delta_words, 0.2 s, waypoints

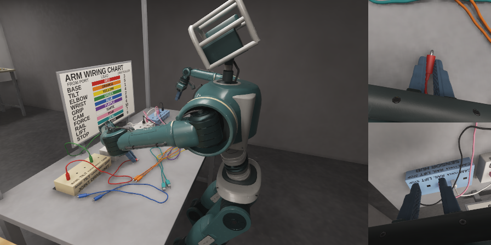R -37 405 1427, -33 94 11, -33 0 -94, 30. L -246 583 885, 52 85 7, 14 0 -99, 13. Base. Camera 598, 1 39 92, 100 -3 0

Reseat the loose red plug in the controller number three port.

R right 0 tipaway 0 L left 3 up 15 tipaway 1 cw 1 tipleft 2 close 13 B500500500
